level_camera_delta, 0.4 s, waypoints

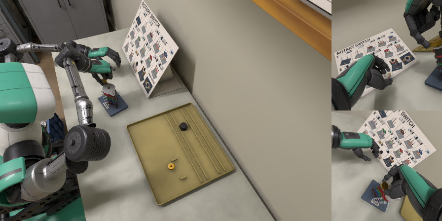R -257 675 636, 0 100 0, 75 0 66, 6, tips 6 32 125, 23 60 126, 7 45 70, -10 42 62, -22 41 56. L -235 728 779, 64 75 -16, -77 63 -14, 20, tips 15 -30 124, 21 -64 125, 4 -65 125, -12 -65 122, -27 -67 109. Base. Camera 806, 2 82 58, 100 -2 0

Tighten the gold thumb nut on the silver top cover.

R500500499500500500494t510502499i492497498m500500500r500500500l500500500 L500500500500500500501t500500500i500500500m500500500r500500500
